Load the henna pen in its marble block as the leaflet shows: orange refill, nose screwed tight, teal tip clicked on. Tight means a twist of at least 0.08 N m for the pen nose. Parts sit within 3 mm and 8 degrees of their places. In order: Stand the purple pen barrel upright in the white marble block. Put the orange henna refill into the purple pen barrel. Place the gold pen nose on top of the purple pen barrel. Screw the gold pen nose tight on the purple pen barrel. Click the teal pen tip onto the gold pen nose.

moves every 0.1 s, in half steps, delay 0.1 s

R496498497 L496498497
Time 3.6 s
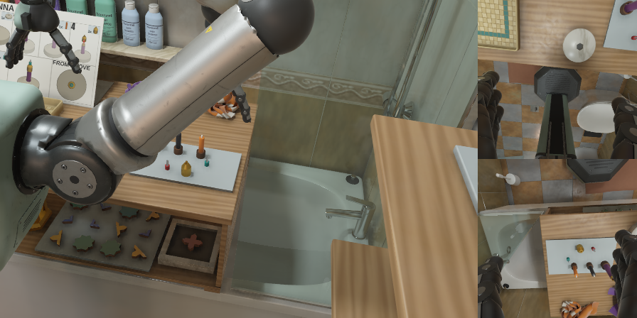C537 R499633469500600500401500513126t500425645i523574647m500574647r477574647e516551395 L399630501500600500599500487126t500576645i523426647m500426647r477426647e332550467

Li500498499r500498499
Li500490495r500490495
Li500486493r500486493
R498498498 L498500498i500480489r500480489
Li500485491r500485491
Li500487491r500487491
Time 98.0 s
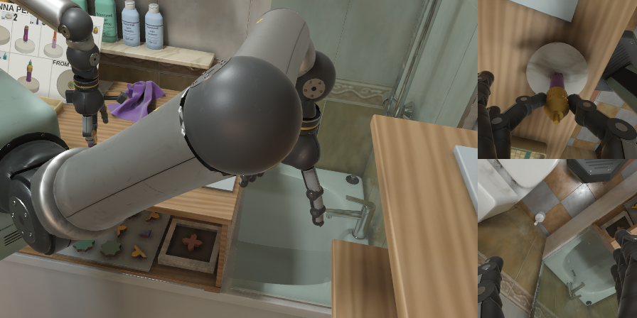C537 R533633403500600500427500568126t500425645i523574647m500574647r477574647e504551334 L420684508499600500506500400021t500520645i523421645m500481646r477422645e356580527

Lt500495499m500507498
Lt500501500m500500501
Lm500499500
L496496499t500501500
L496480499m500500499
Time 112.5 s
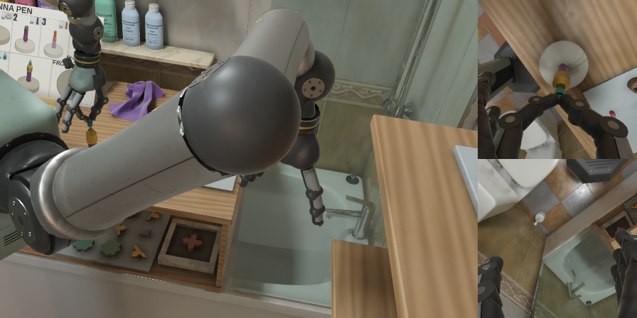C537 R533633403500600500427500568126t500425645i523574647m500574647r477574647e504551334 L419669508494600494571509570000t500511644i523422645m500494646r477423646e354573524

L498500498
hold
hold
L498504498
L498508498
L496510499
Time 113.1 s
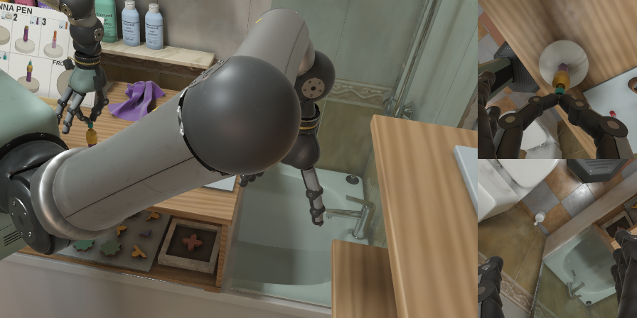C537 R533633403500600500427500568126t500425645i523574647m500574647r477574647e504551334 L419670508494600494571509570000t500511644i523422645m500494647r477423646e354574524

L496508499
hold
hold
hold
L498508500t500487494m500520490
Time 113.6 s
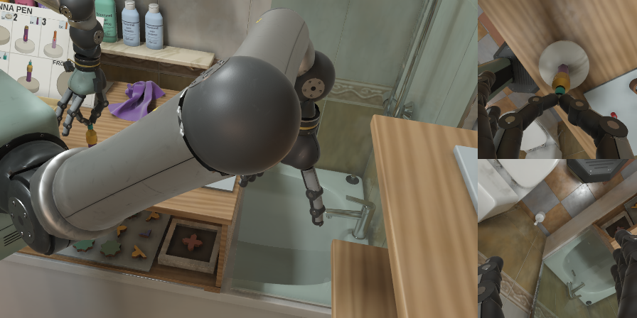C537 R533633403500600500427500568126t500425645i523574647m500574647r477574647e504551334 L419671508494600494571509570000t500511644i523422645m500494647r477423646e355574524

L498514500t500486494m500521489
L498516498
L498518498t500486494m500522489
L498518500
L498522500
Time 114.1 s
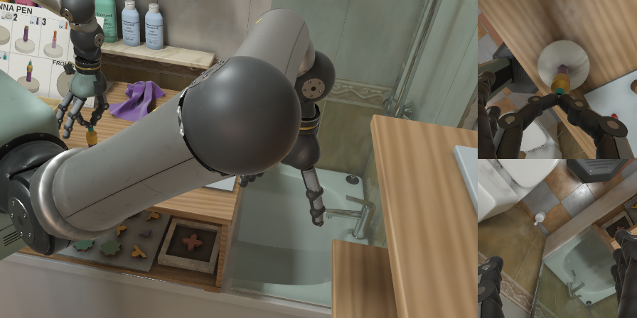C537 R533633403500600500427500568126t500425645i523574647m500574647r477574647e504551334 L419673508494600494571508570000t500510644i523422645m500494646r477423646e355575525

L498526502t500487494m500523488
L498528502
hold
L496526501498498500500
hold
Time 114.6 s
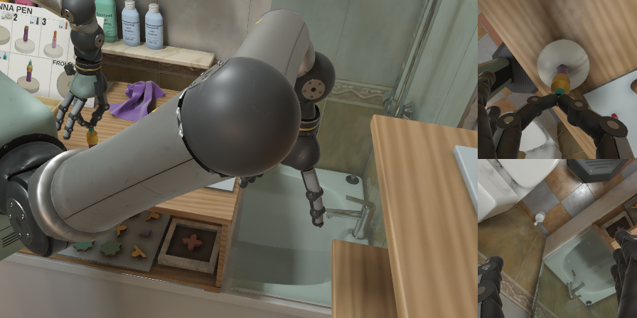C537 R533633403500600500427500568126t500425645i523574647m500574647r477574647e504551334 L420673508494600494571508570000t500509643i523422645m500493646r477423646e356576525

L496526501500500500500
L496522499
L494514499
L496508499e504496499
L498504502
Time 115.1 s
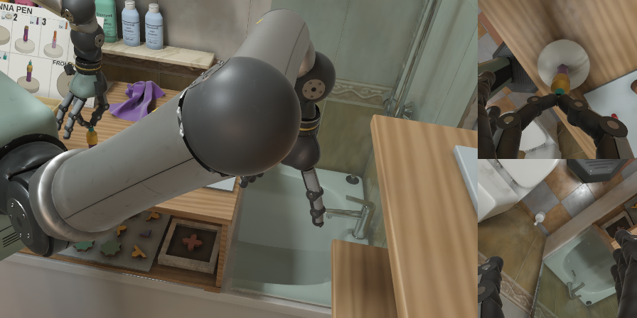C537 R533634403500600500427500568126t500425645i523574647m500574647r477574647e504551334 L420673508494600494571509570000t500509643i523422645m500493646r477423646e356576525

L498500500
L496500497
L496500497
hold
hold
Lt500493497m500512494
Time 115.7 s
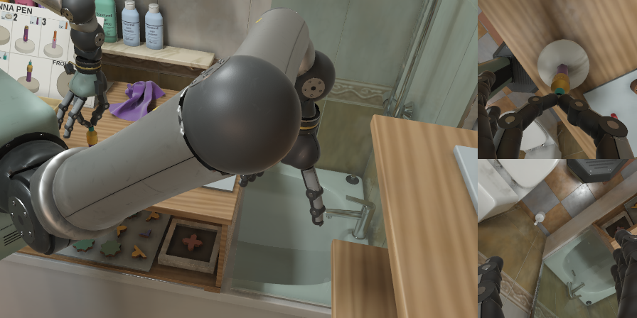C537 R533633403500600500427500568126t500425645i523574647m500574647r477574647e504551334 L420673508494600494571509570000t500510644i523422645m500493647r477423646e355575525

Lt500499500m500501500
L498502500t500501500m500499500
hold
Lt500501500m500500499
L498498500t500501500m500500499
L498484502t500506500i500498499m500495500r500498499
L500468502t500511500i500487493m500489500r500487493
L498456500t500513500i500486492m500487500r500484491
L497450495t500513501i500484490m500487500r500484491
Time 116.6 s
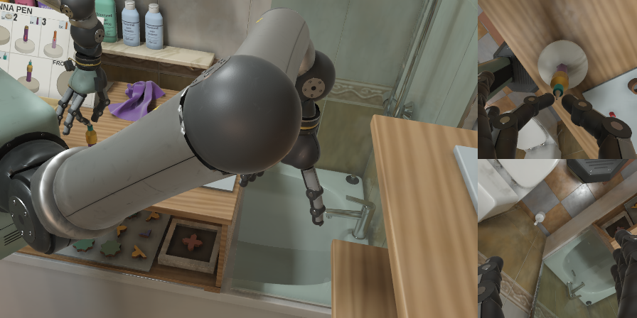C537 R533633403500600500427500568126t500425645i523574647m500574647r477574647e504551334 L420670508494600494571509570011t500516644i523419644m500487647r477419644e355573524

L494452487t500513501i500487491m500488500r500487491
L492454478502500498500t500513500i500490493m500489500r500491493
L489458470505500497500t500513500i500493495m500489500r500496496e485476483
L490464464505500495500t500513500m500488500r500496497e484466477
L489466458505500495500t500513500m500488500e484462473
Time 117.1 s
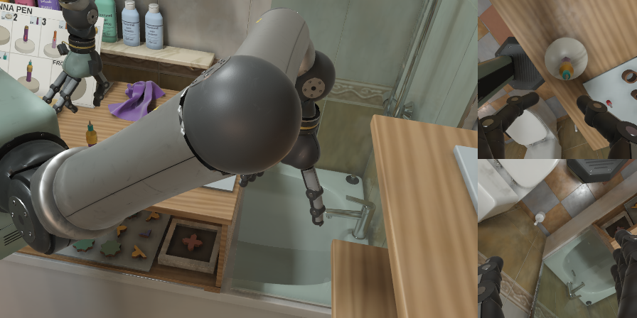C537 R533633403500600500427500568126t500425645i523574647m500574647r477574647e504551334 L418657504496600496571506570047t500534645i523399631m500469647r477400632e350568520

L487468455505500495500t500509500i500498498e486470477
L490474462t500504500
L494484475500500498500
L498492487500500498500
L499498496
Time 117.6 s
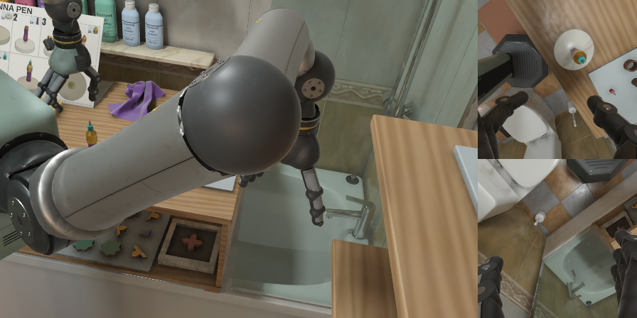C537 R533633403500600500427500568126t500425645i523574647m500574647r477574647e504551334 L416650494500600500571501571070t500545645i523399631m500458647r477398630e346561515

hold
hold
hold
hold
hold
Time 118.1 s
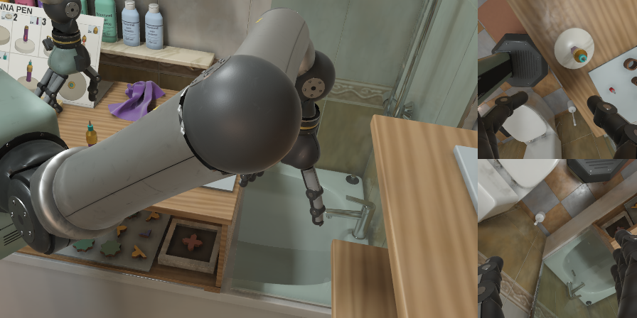C537 R533633403500600500427500568126t500425645i523574647m500574647r477574647e504551334 L416650494500600500571500570070t500545645i523399631m500457647r477398630e346561515

hold
hold
hold
hold
hold
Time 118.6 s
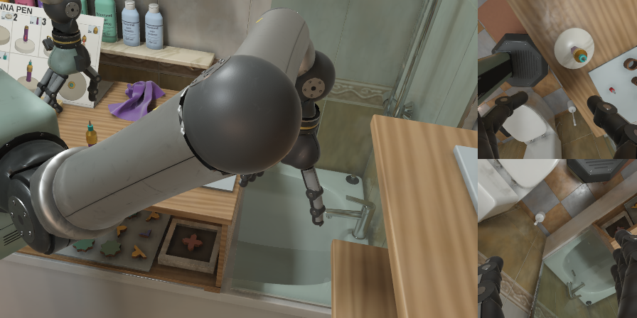C537 R533633403500600500427500568126t500425645i523574647m500574647r477574647e504551334 L416650494500600500571500570070t500545645i523399631m500457647r477398630e346561515

done
